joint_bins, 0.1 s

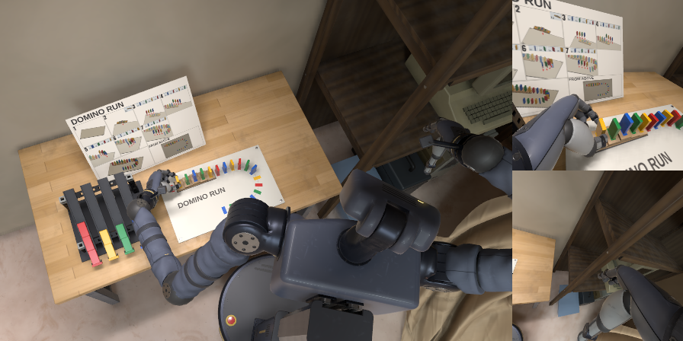R joints 4 136 43 133 119 -66 66, 350 -175 586, 0 0 -100, 100 0 0, 96, tips 15 -12 123, 21 106 124, 4 106 125, -13 107 122, -28 104 102. L joints -31 24 39 83 95 -48 -21, 317 504 56, 39 -59 -71, -83 -55 0, 10, tips 15 -29 124, 15 -64 125, 7 -44 63, -10 -42 56, -22 -42 51. Torso joints 814. Base. Camera -185 245 1470, 39 -1 -92, 19 -98 9

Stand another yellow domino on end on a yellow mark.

128 128 128 128 128 128 128 255 128 128 128 128 128 128 128 128 128 128 128 128 128 128 128 129 128 127 127 128 128 127 0 128 128 128 128 128 128 128 128 128 128 128 128 128 128 128 128 128 128 128
